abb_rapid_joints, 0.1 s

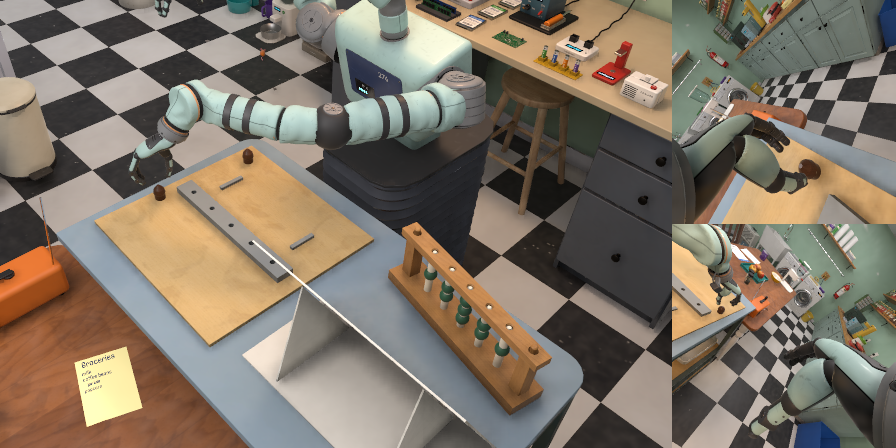R joints 54 139 -19 113 148 -74 40, 411 -377 292, 0 0 -100, 100 0 0, 81, tips 13 -10 103, 18 89 104, 3 90 105. L joints 108 10 -69 44 86 -76 61, 664 -132 72, 0 0 -100, -93 37 0, 42, tips 13 -12 105, 18 -67 105, 3 -67 105. Torso joints 158. Base. Camera 1132 942 993, -50 -53 -69, -75 66 4
T_ROB_R: MoveAbsJ [54.3,139.3,-19.0,113.5,148.2,-74.0,40.3], vmax, fine, tool0;
T_ROB_R: g_MoveTo 80.6;
T_ROB_R: Set_thumb [12.6,-10.3,103.3];
T_ROB_R: Set_index [17.8,89.0,104.3];
T_ROB_R: Set_middle [3.4,89.6,105.3];
T_ROB_L: MoveAbsJ [108.2,9.6,-68.7,43.9,86.3,-75.5,60.7], vmax, fine, tool0;
T_ROB_L: g_MoveTo 41.8;
T_ROB_L: Set_thumb [12.9,-12.2,104.6];
T_ROB_L: Set_index [18.0,-66.7,105.1];
T_ROB_L: Set_middle [3.4,-66.7,105.4];
Set_torso [157.9];
Set_base [0.0,0.0,0.0];

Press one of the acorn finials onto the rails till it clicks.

T_ROB_L: MoveAbsJ [108.1,10.0,-68.7,44.7,86.2,-75.7,61.1], vmax, fine, tool0;
T_ROB_L: g_MoveTo 42.0;
T_ROB_L: Set_thumb [13.0,-12.6,104.7];
T_ROB_L: Set_index [18.0,-66.0,105.2];
T_ROB_L: Set_middle [3.3,-66.3,104.9];
